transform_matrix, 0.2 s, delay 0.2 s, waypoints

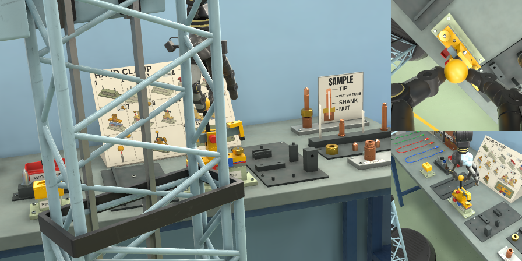R 266 -409 224, 0 0 -100, 42 -91 0, 25, tips 0 -27 175, 30 95 176, 0 22 177, -30 96 176. Camera -952 478 585, 79 -55 -28, -59 -81 -7
matrix: 0.907 0.420 -0.002 0.266 0.420 -0.907 0.001 -0.409 -0.002 -0.002 -1.000 0.224; gripper: 0.025; thumb: 0.000 -0.027 0.175; index: 0.030 0.095 0.176; middle: 0.000 0.022 0.177; ring: -0.030 0.096 0.176

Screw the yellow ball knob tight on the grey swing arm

matrix: 0.961 -0.277 -0.002 0.269 -0.277 -0.961 -0.003 -0.410 -0.001 0.003 -1.000 0.225; gripper: 0.011; thumb: 0.000 -0.012 0.171; index: 0.030 0.094 0.177; middle: 0.000 0.002 0.169
